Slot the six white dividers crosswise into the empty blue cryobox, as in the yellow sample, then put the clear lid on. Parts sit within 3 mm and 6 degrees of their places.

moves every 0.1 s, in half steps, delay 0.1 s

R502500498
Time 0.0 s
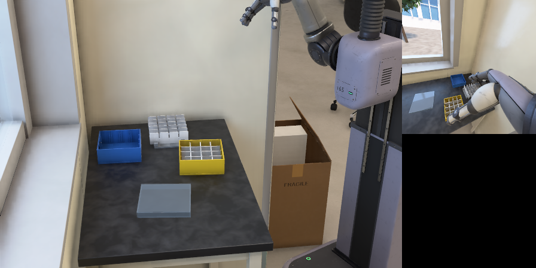C527 R541604623461578452423500564080t513490603i518589604m503590605r489590602e575585703

B501502498
B505508494
B510516489
R501500492 B515524484
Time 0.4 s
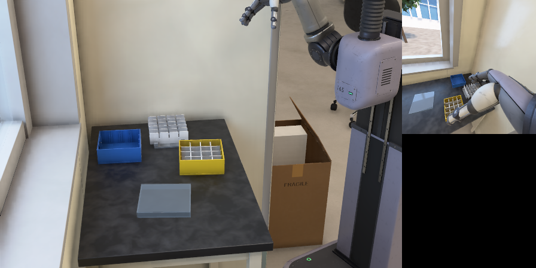C527 R541603623460578452424501565080t513490603i518589604m503590605r489590602e575585702

B520531478
B524537473
B528543469
B532548465
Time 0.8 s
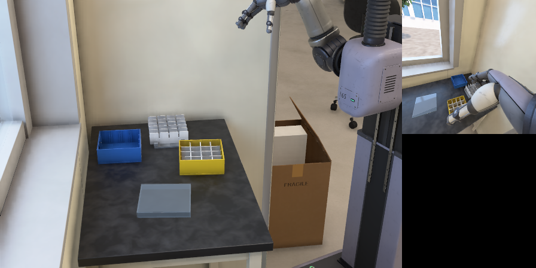C527 R536603613457578455428500570080t513490603i518589604m503590605r489590602e576585691

B535552462
B537554460
B538557458
B539558457
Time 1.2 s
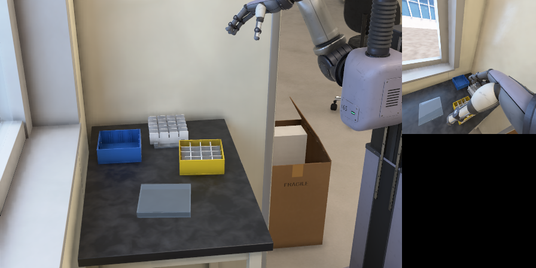C527 R528603598452578461437500577080t513490603i518589604m503590605r489590602e576585672

B539558457
B538557458
B536555460
B534552462
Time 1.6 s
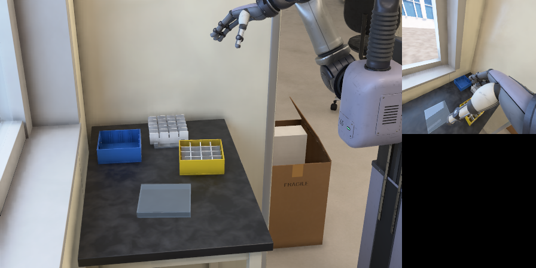C527 R516604584447578467447500585080t513490603i518589604m503590605r489590602e573585651

B532548465
B529543468
B524537473
B520531478
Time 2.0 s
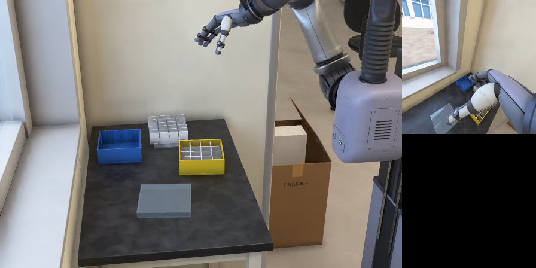C527 R505604573444578473456500590080t513490603i518589604m503590605r489590602e569585634

B515524483
B510516488
B505508494
hold
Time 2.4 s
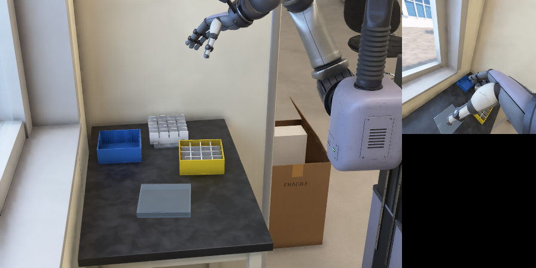C527 R500604568443578475460500592080t513490603i518589604m503590605r489590602e566585625

hold
hold
hold
hold
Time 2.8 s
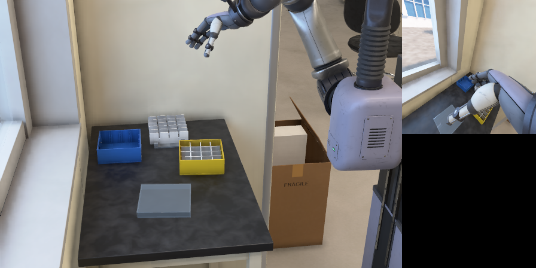C527 R500604569443578475460500592080t513490603i518589604m503590605r489590602e566585625

hold
hold
R491514515500502500500t500501500i500499500r500498500
R478534532500504502500t500507502i500496501m500498500r500495500
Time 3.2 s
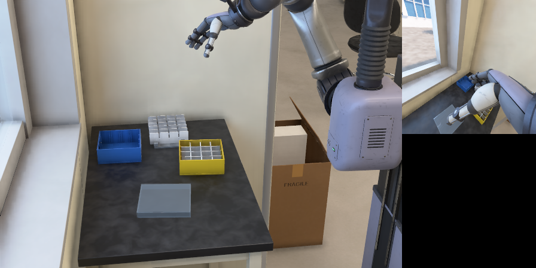C527 R500604569443578475460500592080t513490603i518589604m503590605r489590602e566585625

R462558555500506504500t500503501i500497501m500497500r500497500
R449576572498506504500t500506501i500494501m500495500r500495500
R442586584498508504500m500495500r500495500
R438594589498510504500t500504500i500495500m500495500
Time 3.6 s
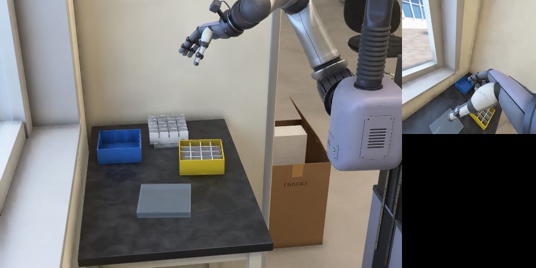C527 R495611576441577477463500593079t513494605i518585605m503587605r490585602e564587630

R436596591500510504500t500503500i500497500m500495500r500495500
R436598591500510504500t500503500i500497500m500495500r500495500
R436598591498510504500t500503500i500496500m500495500r500495500
R438596593498510506500t500507500i500493500m500495500r500495500
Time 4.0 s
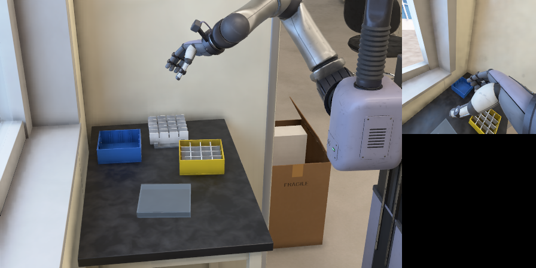C527 R484627592438576479468500595067t513500605i518579606m503580605r490578602e561593640

R438596593498510506500t500503500i500497500m500495500r500495500
R438596593500510506500t500506500i500494500m500492500r500495500
R438596591500510506500t500503500i500497500m500495500r500495500
R436596591500510506500t500507500i500493500m500492500r500495500
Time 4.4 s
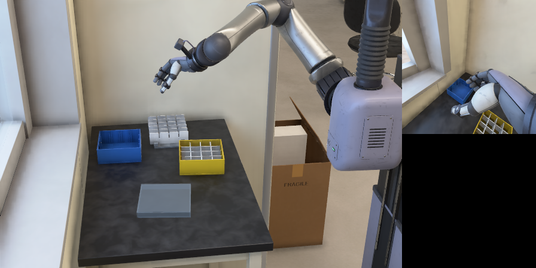C527 R473643607435574482473500596054t513505605i518572606m503572605r490572602e558601647

R436596591498510506500t500509500i500496500m500495500r500495500
R436596593498510504500t500510500i500493500m500495500r500495500
R438596593498510504500t500508500m500495500r500495500
R438596593500510506500t500506500i500495500m500495500r500495500
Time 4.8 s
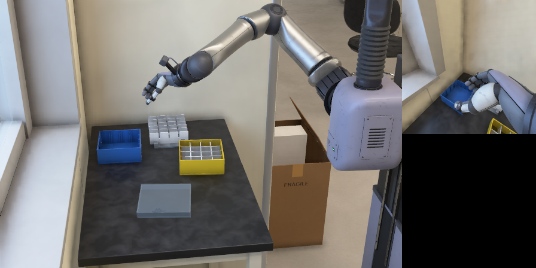C527 R464656620432572485478500597041t513513605i518567606m503567605r490567602e554609652

R438596593500510506500i500494500m500495500r500495500
R438596593500510506500t500505500i500494500m500495500r500495500
R440592590500510506500t500505500i500493500m500495500r500495500
R442588586498508506500t500506500i500494500m500495500r500495500
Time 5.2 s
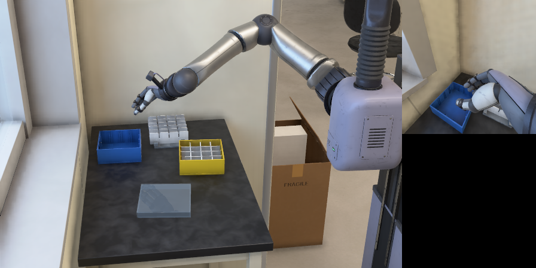C527 R453673637429570488484500599026t513520605i518559606m503560605r490560602e549617653

R446582580498508504500m500495500r500495500
R449578576500506504500t500507498i500495498m500498499
R453570570500506504500t500501500i500499500m500498500
R456564563500506504500
